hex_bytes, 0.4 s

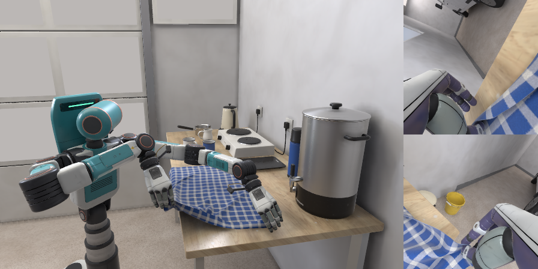R -121 469 790, 18 98 9, 44 0 -90, 0, tips 16 44 121, 23 54 121, 2 48 123, -12 47 119, -28 50 106. L 237 577 805, 43 90 -10, -7 14 99, 27, tips 15 -27 122, 21 -69 123, 4 -68 123, -13 -66 120, -28 -65 108. Camera 1478, -1 28 96, 100 2 0

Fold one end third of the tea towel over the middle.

800800800800800800FE58008008008008008008008008008008008008008008007FA8367F2800800800D708027C880180084180080184380080086380080B827800
